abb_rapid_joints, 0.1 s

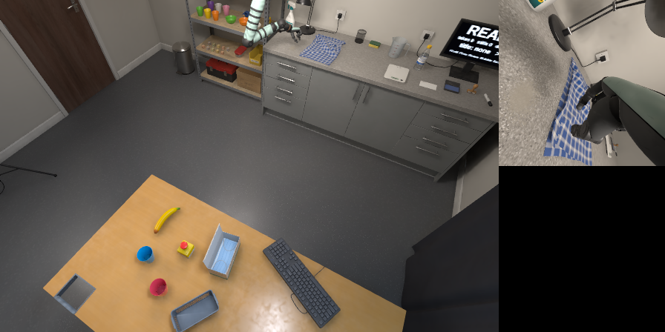R joints -59 -27 139 22 -56 -50, 247 246 170, 56 0 -83, 24 96 16, 16, tips 15 25 125, 22 68 126, 5 44 74, -11 40 67, -27 38 60. Torso joints 401. Base. Camera 1042 -2018 1442, -30 51 -80, 87 50 0
MoveAbsJ [-58.5,-26.5,139.0,21.6,-55.6,-50.4], vmax, fine, tool0;
g_MoveTo 16.1;
Set_thumb [14.8,24.8,124.6];
Set_index [22.4,68.2,125.6];
Set_middle [5.0,43.6,74.2];
Set_ring [-11.3,40.3,66.5];
Set_little [-27.0,37.5,59.7];
Set_torso [401.2];
Set_base [0.0,0.0,0.0];

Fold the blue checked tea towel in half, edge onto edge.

MoveAbsJ [-53.3,-23.6,136.3,17.5,-59.9,-41.6], vmax, fine, tool0;
g_MoveTo 19.4;
Set_thumb [14.8,21.8,124.6];
Set_index [22.4,71.2,125.6];
Set_middle [5.0,43.6,74.3];
Set_ring [-11.3,40.3,66.8];
Set_little [-27.0,37.5,59.0];
Set_base [0.2,0.2,0.0];
